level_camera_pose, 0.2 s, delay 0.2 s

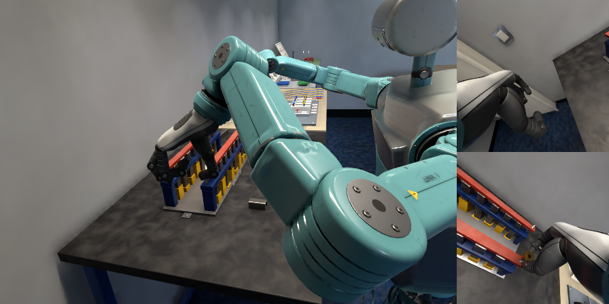R 33 322 1137, 0 100 0, -90 0 44, 11, tips 15 28 124, 16 62 125, 6 45 63. L -96 250 459, -1 100 0, 100 1 6, 28, tips 16 -17 107, 17 -76 108, 6 -44 74. Base. Camera 502, -3 39 92, 100 8 0
R508580534500600500410500544011t500500500i500500500m500500500 L476562365499600500600501506028t500500500i500500500m500500500 B500500500

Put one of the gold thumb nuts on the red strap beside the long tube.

R508582535500600500410500544000t502518495i502483494 Lm500500499
